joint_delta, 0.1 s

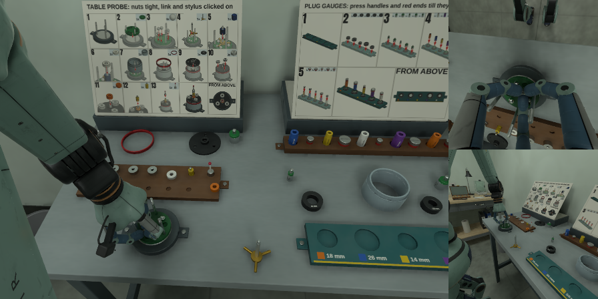R joints -20 14 134 -28 33 -20, 308 64 919, 0 -23 -97, 42 88 -20, 6, tips 0 -11 132, 9 5 132, -10 6 132. Torso joints 280. Base. Camera 27 -127 1467, 69 6 -72, 6 -100 -2

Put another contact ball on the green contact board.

R501505502494492506494t500507495i488494491m512494491
